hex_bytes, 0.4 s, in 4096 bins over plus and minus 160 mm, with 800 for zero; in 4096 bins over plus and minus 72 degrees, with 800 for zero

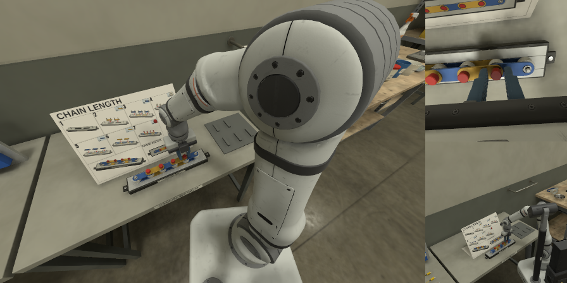R -120 507 351, 0 100 0, 89 0 46, 25. Base. Camera 1434, 0 77 64, 100 0 0

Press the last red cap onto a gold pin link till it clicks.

8077FB5FC7F37F7800693800800800
